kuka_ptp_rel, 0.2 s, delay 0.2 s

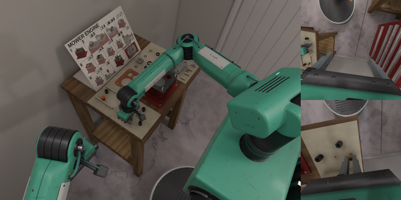R joints 82 24 -97 104 -99 82 -99, 519 -32 38, -1 0 -100, -1 100 0, 11. L joints 108 65 -79 125 -67 108 -116, 420 299 329, 0 0 -100, 0 100 0, 110. Torso joints 653. Base. Camera 181 337 971, 29 -47 -83, -82 -58 4

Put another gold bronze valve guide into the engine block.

R: PTP_REL {A1 0.82, A2 0.04, A3 0.66, A4 0.27, A5 0.97, A6 0.79, A7 0.03}
R: GRIP(0.0)
